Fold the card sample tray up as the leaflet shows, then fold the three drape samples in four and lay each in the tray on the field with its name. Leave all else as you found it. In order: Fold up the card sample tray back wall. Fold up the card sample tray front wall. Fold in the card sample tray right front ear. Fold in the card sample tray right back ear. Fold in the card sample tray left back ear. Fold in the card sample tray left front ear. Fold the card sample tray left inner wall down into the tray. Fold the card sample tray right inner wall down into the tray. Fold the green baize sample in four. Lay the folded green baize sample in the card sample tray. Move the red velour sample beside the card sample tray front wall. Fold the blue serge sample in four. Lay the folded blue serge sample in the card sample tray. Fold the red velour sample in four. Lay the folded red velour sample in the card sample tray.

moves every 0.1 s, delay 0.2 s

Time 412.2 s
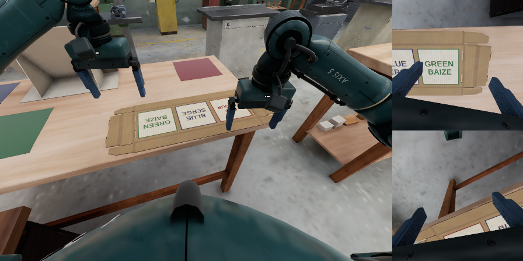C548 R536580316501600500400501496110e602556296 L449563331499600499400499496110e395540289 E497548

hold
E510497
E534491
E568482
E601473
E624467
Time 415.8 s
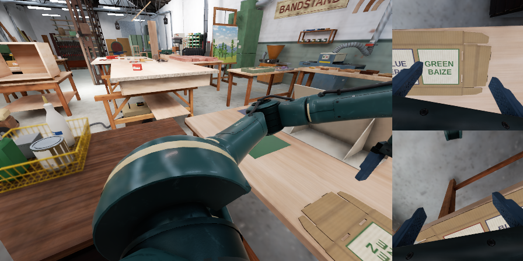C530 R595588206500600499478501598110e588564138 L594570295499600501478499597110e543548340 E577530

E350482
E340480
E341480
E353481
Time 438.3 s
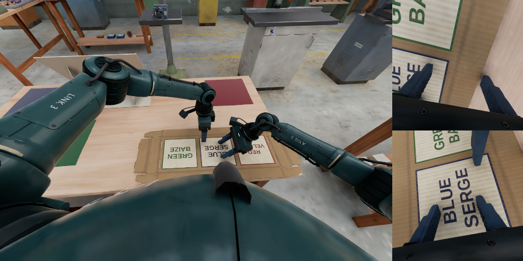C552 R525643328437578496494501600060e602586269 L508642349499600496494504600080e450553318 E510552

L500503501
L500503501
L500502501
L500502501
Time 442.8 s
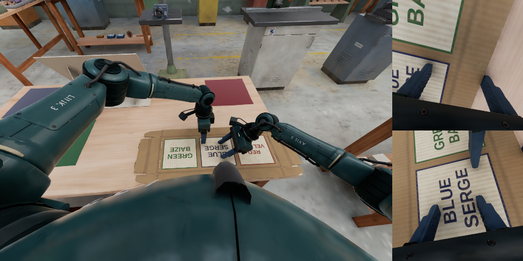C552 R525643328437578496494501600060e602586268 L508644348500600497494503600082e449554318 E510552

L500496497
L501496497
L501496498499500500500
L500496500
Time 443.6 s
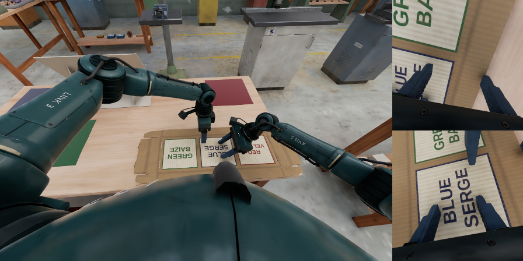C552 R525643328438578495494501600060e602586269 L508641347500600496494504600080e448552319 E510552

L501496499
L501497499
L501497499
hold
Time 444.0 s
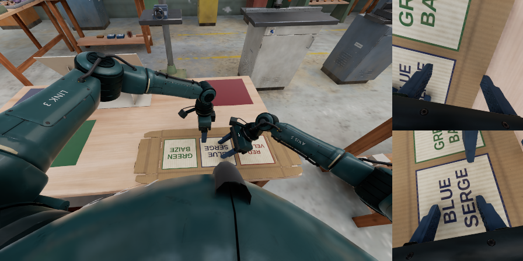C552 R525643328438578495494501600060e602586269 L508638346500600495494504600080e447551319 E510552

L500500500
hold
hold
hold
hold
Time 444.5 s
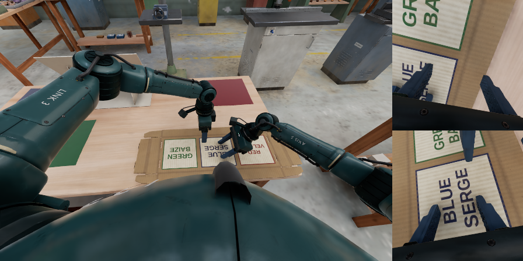C552 R525643328438578495494501600060e602586269 L508638346500600495494504600080e447550319 E510552

hold
L500502502
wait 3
R500510498
R500508496
R501507494
R501506492
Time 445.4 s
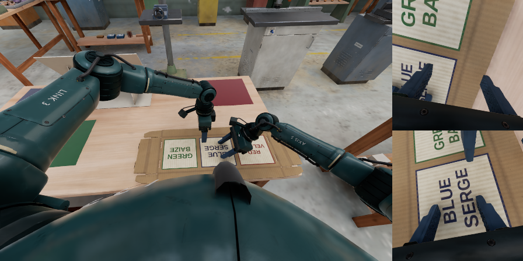C552 R525643328438578496494501600060e602586269 L508638346500600495494505600080e447551319 E510552

R501506491
R501506492
R500507493
R500507492
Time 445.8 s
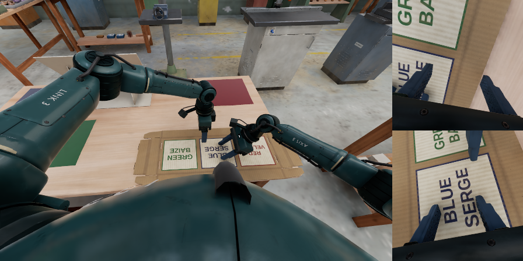C552 R525643325438578496494501600059e603586267 L508638346500600495494505600080e447550319 E510552

R500506491
R501506492
R501506493
R500507494
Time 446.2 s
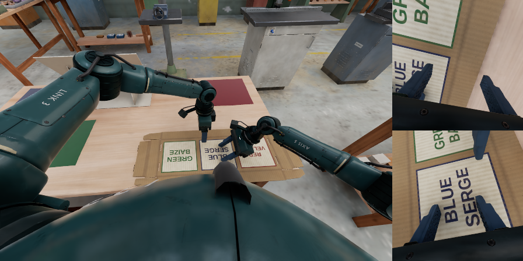C552 R525643324438578496494500600059e604586266 L508638346500600495494505600080e447550319 E510552

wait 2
R500508496
R500510496
R500512497
R500513496
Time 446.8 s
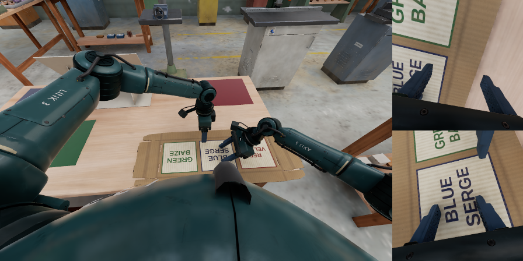C552 R526643323438578496494500600059e605586265 L508638346500600495494505600080e447550319 E510552

hold
R500513496
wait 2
L502497487504500500500
L502494473509500501500
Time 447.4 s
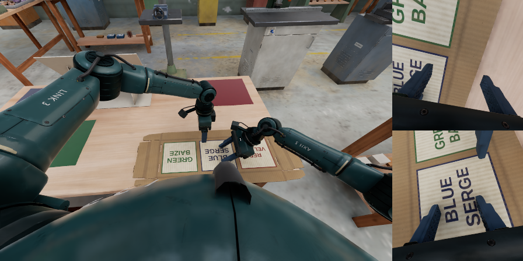C552 R526643323437578496494501600059e605586265 L508638346500600495494505600080e447551319 E510552

R500514496 L502492465511500501500e495477502
L502492465511500501500e500477501
L503492465510500500500e506480500
L503492466510500500500e509484500
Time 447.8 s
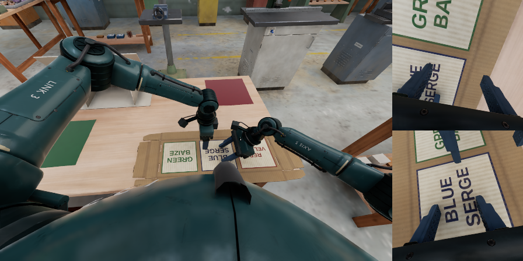C552 R526642323437578496494501600059e605586265 L509635335499600508494492600080e445544320 E510552

R500513496e498502498 L502494467510500501500
L502494468511499501500
R500514496 L500498470511499501500
L500499475511500501500e521498498
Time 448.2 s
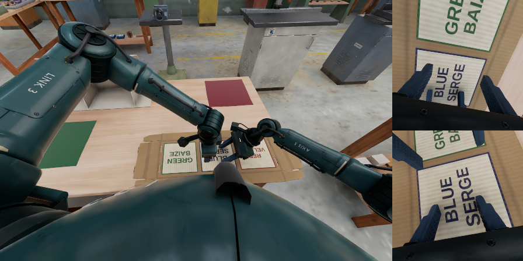C552 R526644323437578496494501600059e604586265 L510633320498597524495476597080e448538319 E510552

L500503477511500501500e525502497
L502504478512500501500
L502504477512500501500
L502503477511500501500
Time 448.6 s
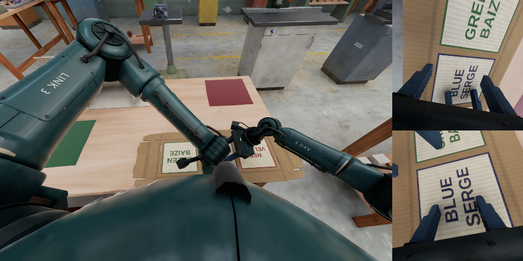C552 R526643323437578496494501600059e605586265 L510632309497592540495460592080e456537319 E510552

L501503477511500501500
L501504479511500501500e527522490
L502510485507500500500e513529493
L501516492e500531496
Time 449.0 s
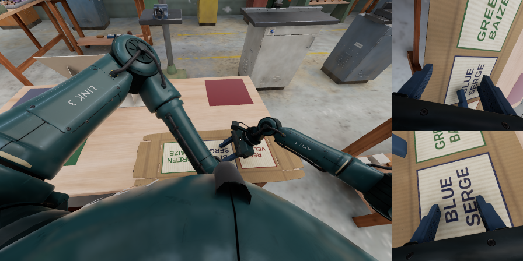C552 R526643323437578496494501600059e605586265 L511633299496584555495445583080e469543316 E510552

L500517499e494525498
L499516503e493519499
L500510505e495509500
L500504505e497503500
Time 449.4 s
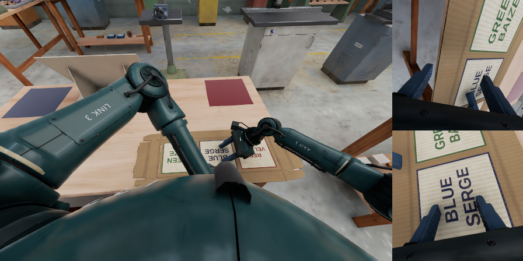C552 R526643323437578496494501600059e605586265 L511639296496581558495442581080e471554314 E510552

L500501505
L500501505
L500501504
hold
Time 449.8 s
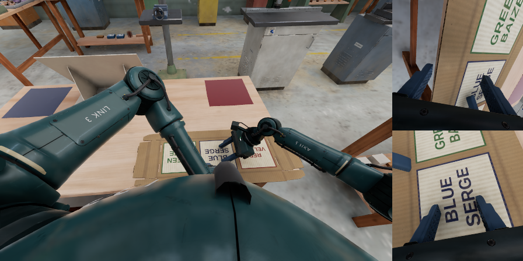C552 R526643323437578496494501600059e605586265 L511641298496581558495442581080e470557314 E510552

hold
L500500501
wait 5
L500500500
hold
hold
hold
L500500503
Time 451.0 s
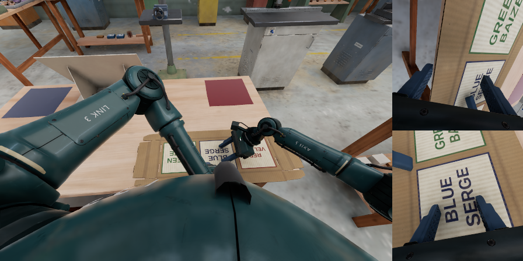C552 R526643323437578496494501600059e605586265 L511641298496581558495442581080e469556314 E510552

L500500505
L500499505
L500497502
L500496502
L500495502
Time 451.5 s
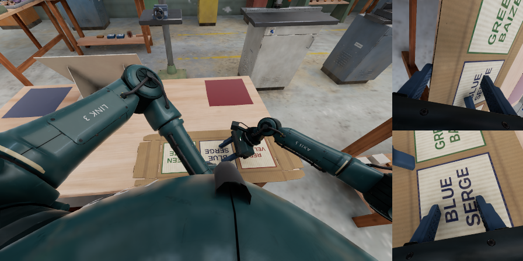C552 R526643323437578496494501600059e605586265 L511641299496581558495442581081e468556314 E510552

L500495503
L500494503
L500493503
L500492504
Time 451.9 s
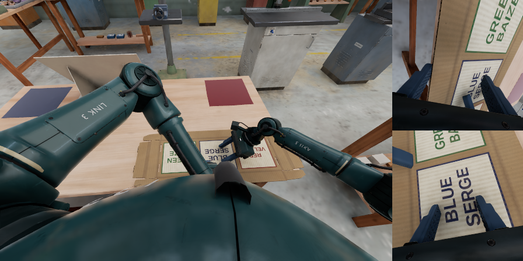C552 R526643323437578496494501600059e605586265 L511639299496582558495442581081e468555315 E510552

L500492505
L500492505
L501491506
L501491507
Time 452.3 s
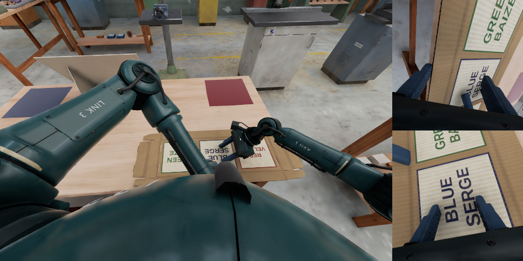C552 R525643323437578496495500600059e605586265 L511637299496582557496442582082e467554315 E510552

L501492506
hold
R501515494 L502495505502499500500
hold
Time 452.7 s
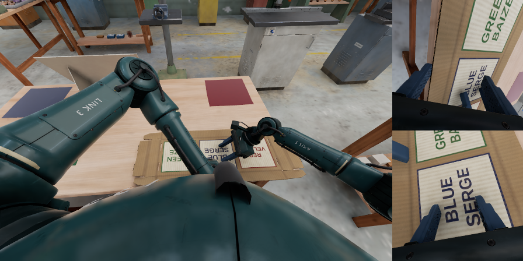C552 R525643323437577496495501600058e605586265 L510636300495582557496443582083e467552315 E510552

hold
hold
R501517494
R501518494
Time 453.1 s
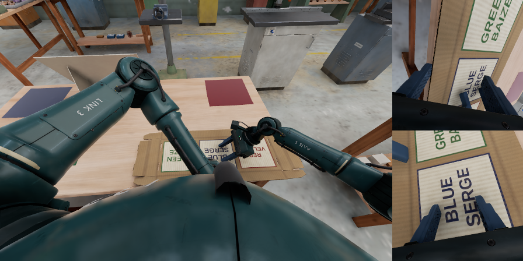C552 R525643323437577496495501600058e605586265 L510636300495582557496443582083e467553315 E510552

R501519494
R501519494
hold
R501520494
hold
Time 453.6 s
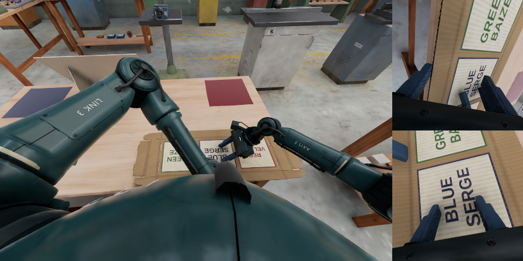C552 R525643324437577496495500600058e604586266 L510636300495582557496442582083e467553316 E510552

hold
L502493507
L501491509
L501490510
L502490511
L502490512
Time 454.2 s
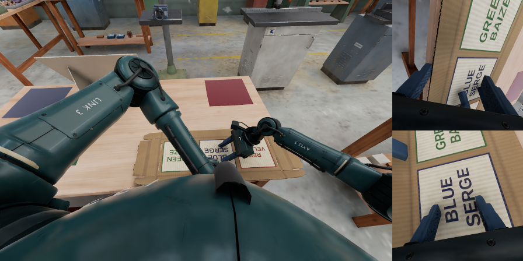C552 R525643324436577496495500600058e604586266 L510635301495582557496443582083e466552316 E510552

L502491512
L502492512
L502492512
L502493513
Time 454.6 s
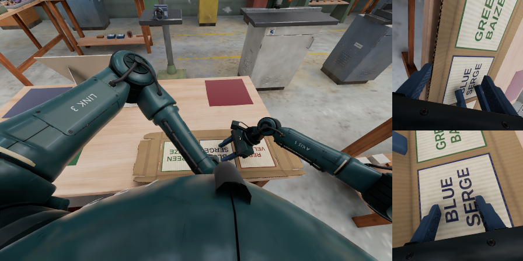C552 R525643324436577496495500600058e604586266 L510633302495582557496443582083e465550317 E510552

L502494513
L502495514
L502495515
L501496517
